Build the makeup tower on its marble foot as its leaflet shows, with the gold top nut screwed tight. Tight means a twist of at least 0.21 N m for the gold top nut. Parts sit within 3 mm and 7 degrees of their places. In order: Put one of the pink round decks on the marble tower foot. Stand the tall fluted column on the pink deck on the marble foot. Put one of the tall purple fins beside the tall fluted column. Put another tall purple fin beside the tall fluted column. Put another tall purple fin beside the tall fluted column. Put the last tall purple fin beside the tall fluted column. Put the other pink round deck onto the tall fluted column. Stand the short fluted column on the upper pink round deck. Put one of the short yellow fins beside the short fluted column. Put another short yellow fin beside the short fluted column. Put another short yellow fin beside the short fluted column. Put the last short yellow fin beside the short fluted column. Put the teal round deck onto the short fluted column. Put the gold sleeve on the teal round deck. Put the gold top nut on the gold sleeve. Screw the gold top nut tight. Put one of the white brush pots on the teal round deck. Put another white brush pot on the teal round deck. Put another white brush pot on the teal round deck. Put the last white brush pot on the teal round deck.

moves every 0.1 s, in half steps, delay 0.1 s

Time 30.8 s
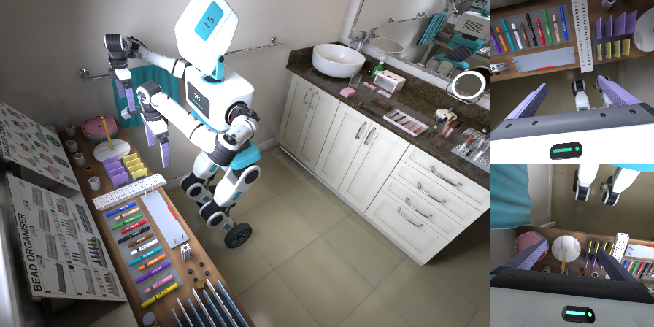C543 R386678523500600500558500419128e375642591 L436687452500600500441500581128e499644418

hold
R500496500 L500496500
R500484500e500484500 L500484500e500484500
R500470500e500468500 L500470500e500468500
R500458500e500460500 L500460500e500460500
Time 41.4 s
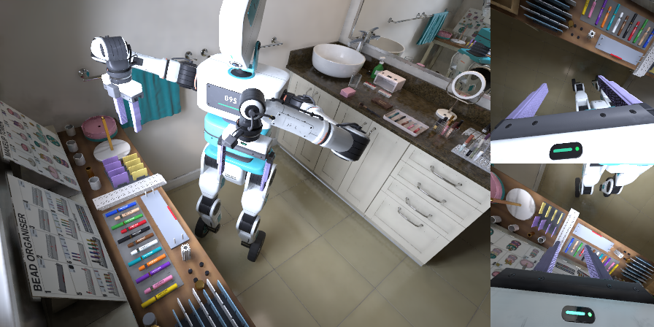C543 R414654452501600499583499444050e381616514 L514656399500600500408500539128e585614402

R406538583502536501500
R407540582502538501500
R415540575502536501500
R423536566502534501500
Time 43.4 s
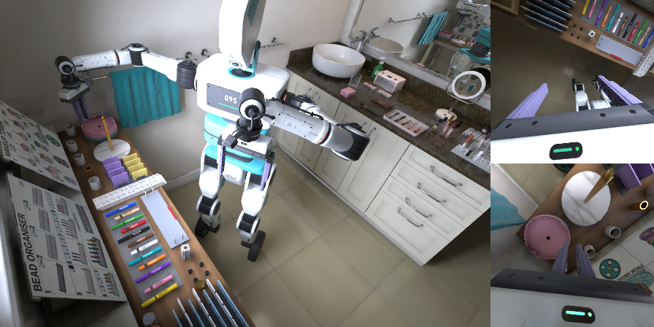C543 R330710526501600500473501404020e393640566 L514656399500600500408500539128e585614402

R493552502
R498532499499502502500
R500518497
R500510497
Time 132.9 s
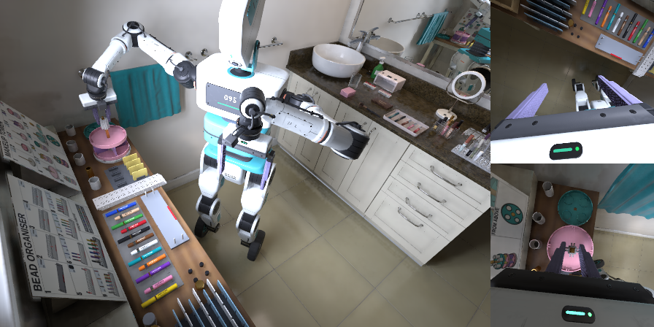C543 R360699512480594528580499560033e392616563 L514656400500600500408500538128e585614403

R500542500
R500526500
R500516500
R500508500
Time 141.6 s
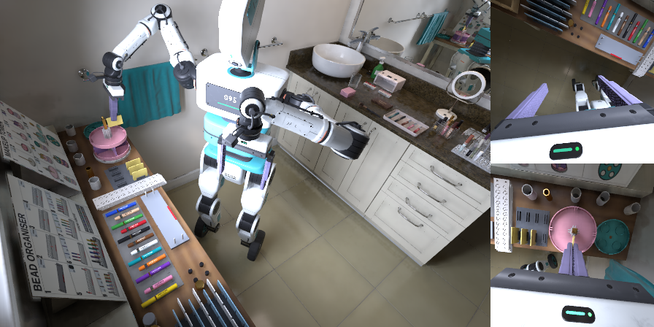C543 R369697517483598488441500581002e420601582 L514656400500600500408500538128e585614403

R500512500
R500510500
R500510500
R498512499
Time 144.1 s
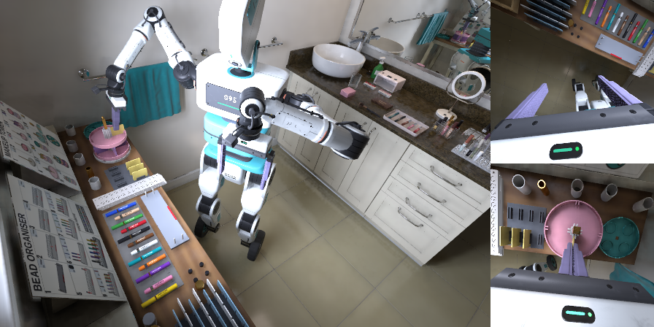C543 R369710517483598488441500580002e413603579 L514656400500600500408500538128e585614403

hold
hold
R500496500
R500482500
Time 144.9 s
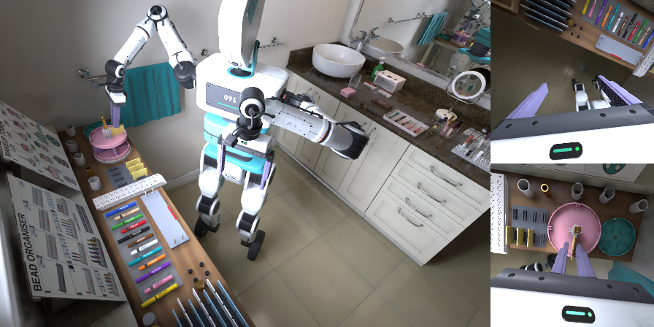C543 R371702516483598488441500580020e417601581 L514656400500600500408500538128e585613403

R570526428
R565554414
R555564411e393564438
R547566412
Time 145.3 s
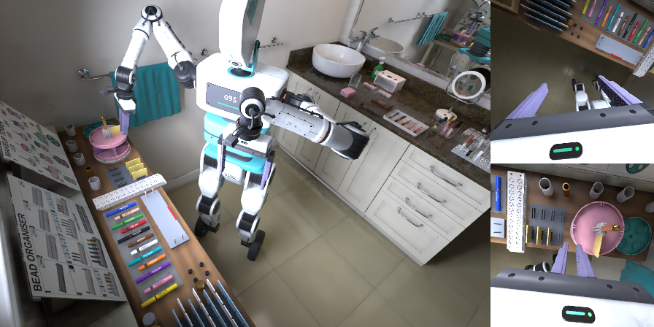C543 R385706502483598488441499580020e408603574 L515656400500600500408500538128e585613403

R538564422
R528554448
R516542471
R506528489
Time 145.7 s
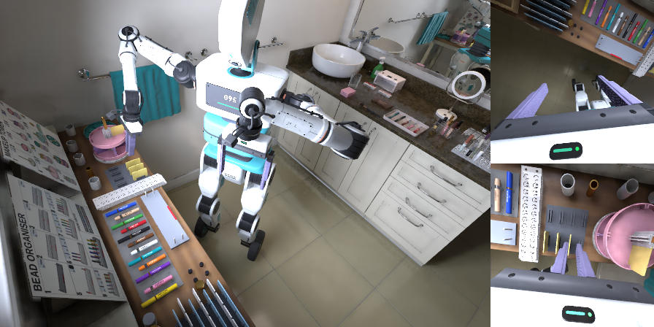C543 R393720486483598488441500580020e388621560 L514656399500600500408500538128e585613403

R501518498
R500510500
R500506500
R500502500
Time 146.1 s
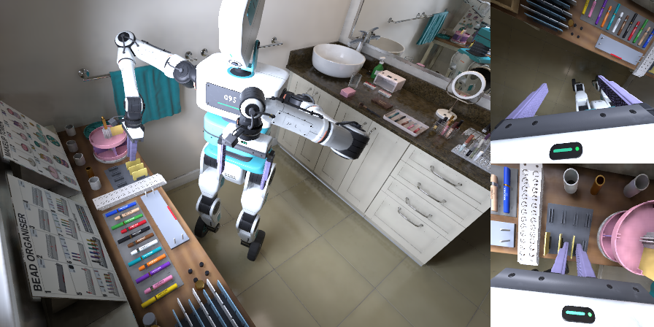C543 R394724484483598488441500581020e386625557 L514656400500600500408500538128e585613403

hold
hold
R497510503500498500500
R498522506500496500500
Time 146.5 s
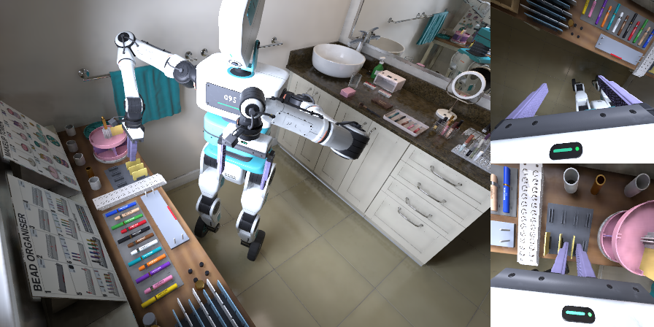C543 R394725484483598488440500580020e386625557 L514656400500600500408500538128e585613403

R499530504
R500530500
R500522500
R500514500
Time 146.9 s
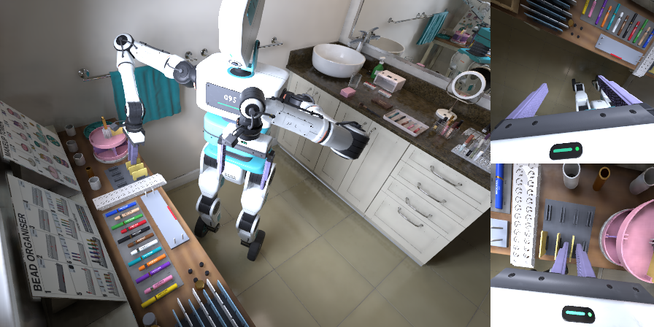C543 R394731485484598487439500579020e385627555 L514656400500600500408500538128e585613403

hold
hold
hold
R500500500500500500480
hold
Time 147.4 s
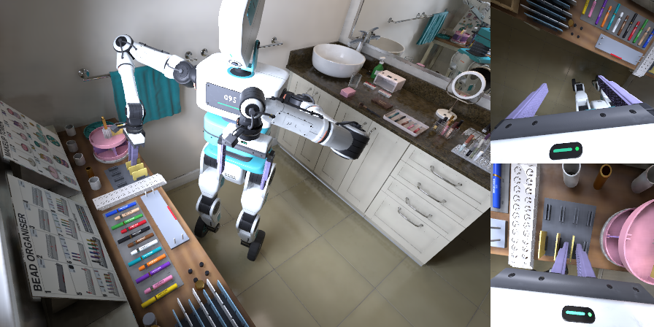C543 R394732485484598487439500579020e385628555 L514656400500600500408500538128e585613403

hold
hold
R500492500
R500478500
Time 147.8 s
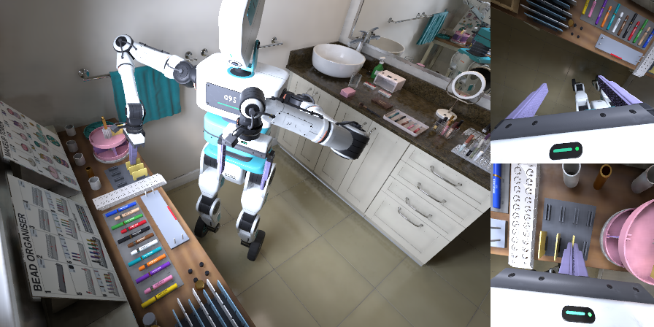C543 R394732485484598487439500579002e385628555 L514656400500600500408500538128e585613403

R497462503500508500500
R491446505500524500500
R480432512500542500500
R469424519500558500500
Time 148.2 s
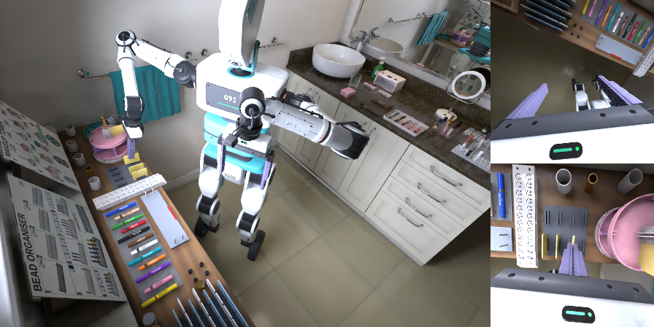C543 R392722486482598489450500587002e387624558 L514656400500600500408500538128e585613403

R464426525500568500500
R463432526503572500500
R461436525503574500500
R460440527500574500500e507506511
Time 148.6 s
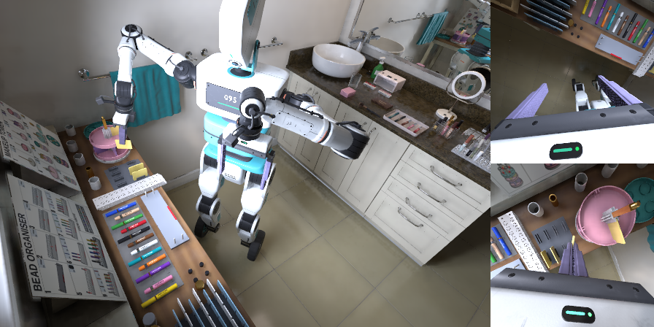C543 R384706491480598500500500600002e391619563 L514656400500600500408500538128e585613403

R459442528500572500500e505506509
R457440530502572501500e502500501
R453448532502570501500
R446462534502562501500
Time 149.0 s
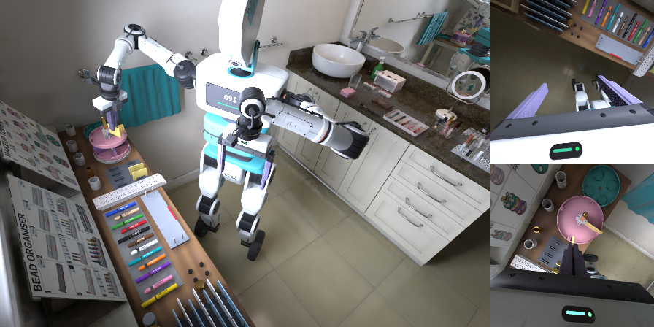C543 R375692498482598511554500584002e392619565 L514656400500600500408500538128e585613403

R453488529500548500500
R472524518500534500500
R488538508502520501500
R496528502
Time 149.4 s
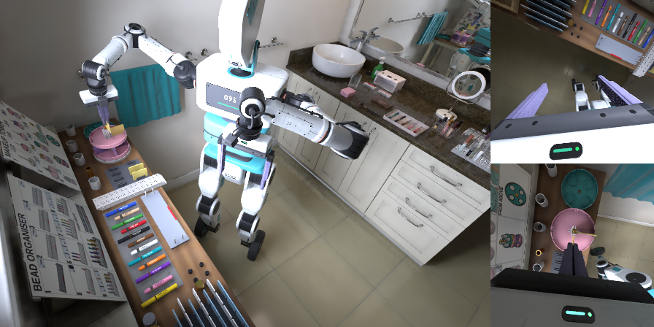C543 R367693503488598516579500561002e393618565 L514656400500600500408500538128e585614403

R500516500
R502510501
hold
hold
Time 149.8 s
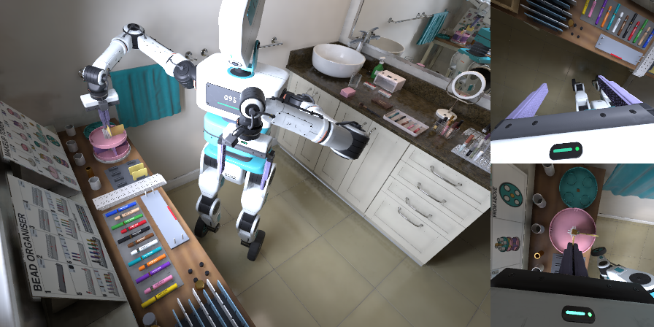C543 R367696503487598517580500560002e392618564 L514656400500600500408500538128e585614403

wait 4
R500502497
R500504497
R501506498
R500510500
R500512500
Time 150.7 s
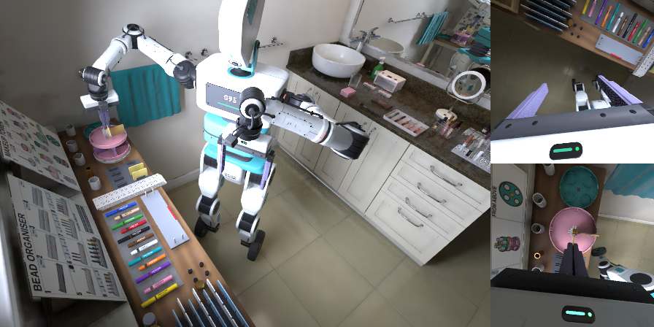C543 R367697503487598517580500560002e392618564 L514656400500600500408500538128e585614403

R500510500
R500510500
R500512500
R500512500
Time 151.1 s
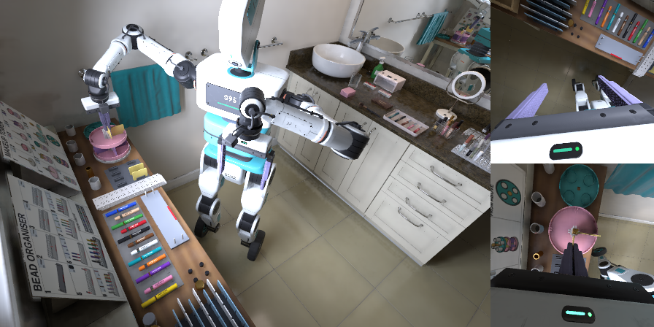C543 R367699503487598517580500560002e391619563 L514656400500600500408500538128e585614403

R499510502
R499510502
R499510502
R500512500
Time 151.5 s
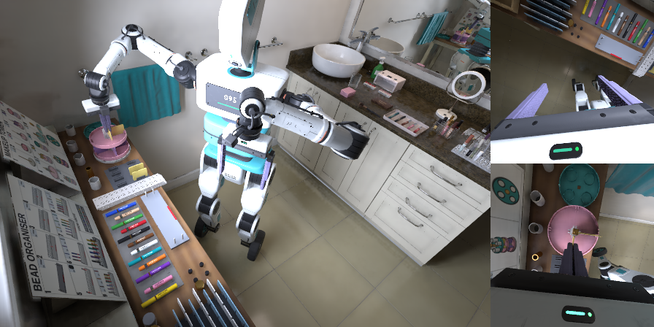C543 R367702503487598517580500560002e391619563 L514656400500600500408500538128e585614403

R500512500
R500510500
R500510500
R500512500
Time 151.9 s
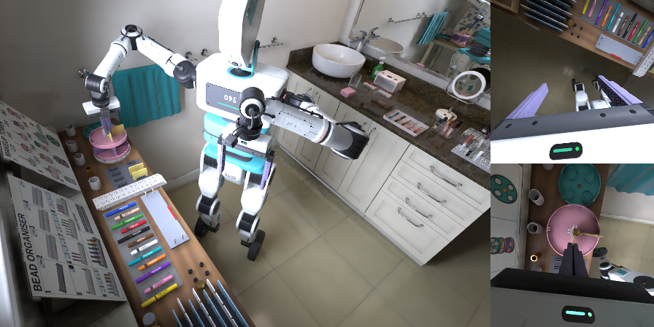C543 R367704503487598517580500560002e391619563 L514656400500600500408500538128e585614403

R500512500
R500510500
R500510500
R500512500
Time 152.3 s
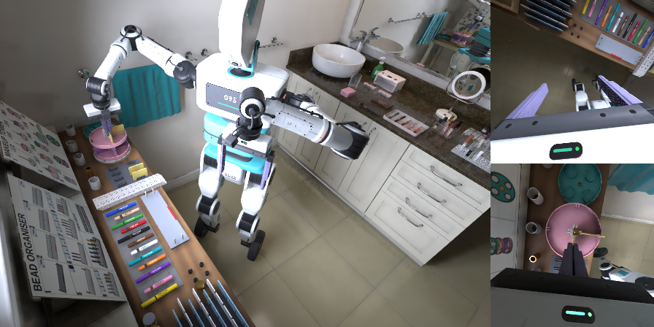C543 R367707503487598517580500560002e390619562 L514656400500600500408500538128e585614403

R500512500
R500510500
R500506500
hold
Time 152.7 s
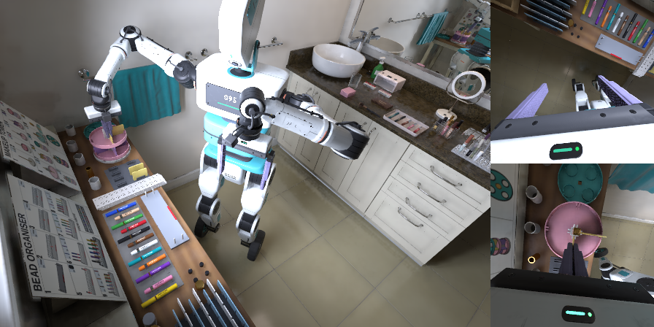C543 R367709503487598517580500560002e390620562 L514656400500600500408500538128e585614403

hold
R500500500500500500518
hold
hold
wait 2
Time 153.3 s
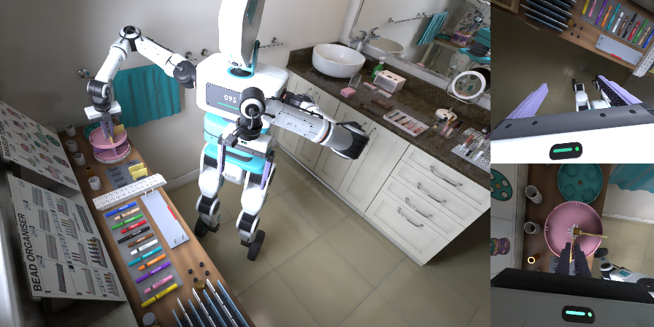C543 R367710503487598517580500560019e390620561 L514656400500600500408500538128e585614403

hold
R500496500
R500482500
R501466498500498500500
R507454495500486500500
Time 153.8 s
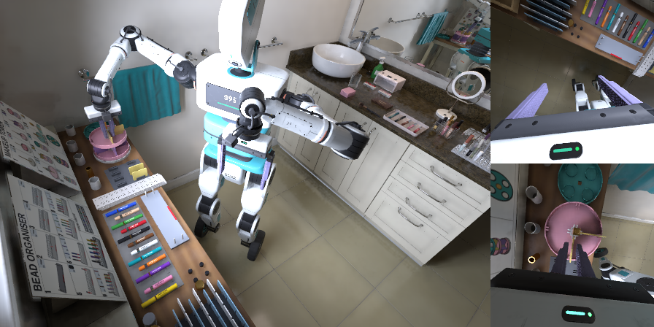C543 R367707503487598517580500561020e391619562 L514656400500600500408500538128e585614403

R517452486500470500500
R538464469500452500500e500508503
R557486456500438500500
R561506451500430500500
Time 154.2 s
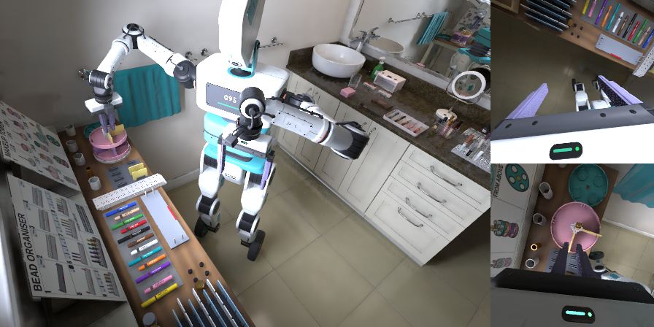C543 R371698499484598513564500577020e391619564 L514656400500600500408500538128e585613403

R558520455501428498500
R554530456501426498500
R553534458498426499500
R553538458498428499500
